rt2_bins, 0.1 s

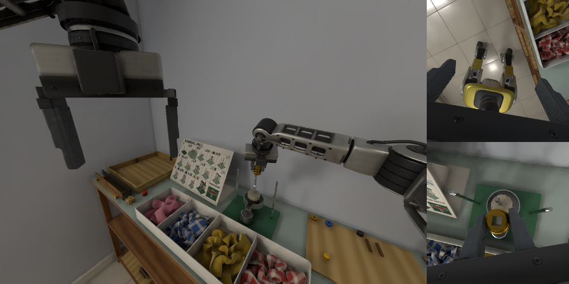R 584 -360 1109, 43 -25 -87, -51 -86 0, 30. L 340 31 1315, 0 0 -100, 0 -100 0, 110. Base. Camera 129 -28 1389, 91 -28 -30, -29 -96 0

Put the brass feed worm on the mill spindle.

0 134 125 128 128 128 128 255 128 128 128 128 128 128 0 128 128 128
